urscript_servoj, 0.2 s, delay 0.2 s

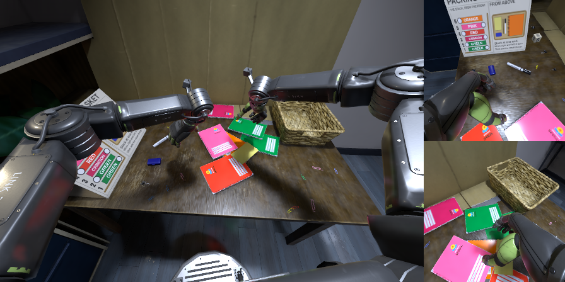R joints 110 35 -126 84 -103 60 -45, 635 -242 932, 32 39 -86, 34 -90 -28, 70, tips 15 4 125, 21 89 126, 4 89 125, -12 90 122, -27 92 108. L joints 91 8 -95 79 -113 101 -4, 564 27 927, 43 -23 -87, 7 -95 29, 70, tips 15 -4 124, 21 -89 126, 4 -89 125, -12 -90 122, -27 -92 108. Torso joints 382. Base. Head -8 46. Camera 105 -13 1352, 69 -10 -72, -14 -99 0
servoj([1.9246, 0.6167, -2.1930, 1.4677, -1.7971, 1.0458, -0.7774]) # right
rq_move(70) # right
set_thumb([0.015, 0.004, 0.125]) # right
set_index([0.021, 0.089, 0.126]) # right
set_middle([0.004, 0.089, 0.125]) # right
set_ring([-0.012, 0.090, 0.122]) # right
set_little([-0.027, 0.092, 0.108]) # right
servoj([1.5964, 0.1349, -1.6615, 1.3823, -1.9638, 1.7672, -0.0747]) # left
rq_move(70) # left
set_thumb([0.015, -0.004, 0.124]) # left
set_index([0.021, -0.089, 0.126]) # left
set_middle([0.004, -0.089, 0.125]) # left
set_ring([-0.012, -0.090, 0.122]) # left
set_little([-0.027, -0.092, 0.108]) # left
set_torso([0.382])
set_base([0.000, 0.000, 0.0000])
set_head([-0.1390, 0.8014])

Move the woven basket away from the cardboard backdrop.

servoj([1.9247, 0.6156, -2.1925, 1.4670, -1.7962, 1.0461, -0.7779]) # right
rq_move(69) # right
set_thumb([0.015, 0.005, 0.125]) # right
set_ring([-0.013, 0.090, 0.122]) # right
set_little([-0.028, 0.092, 0.108]) # right
servoj([1.5831, 0.0595, -1.6835, 1.2862, -1.9911, 1.7593, -0.0628]) # left
rq_move(71) # left
set_thumb([0.015, -0.005, 0.125]) # left
set_ring([-0.013, -0.090, 0.122]) # left
set_little([-0.028, -0.092, 0.108]) # left
set_base([0.000, 0.000, -0.0001])
set_head([-0.1367, 0.8010])
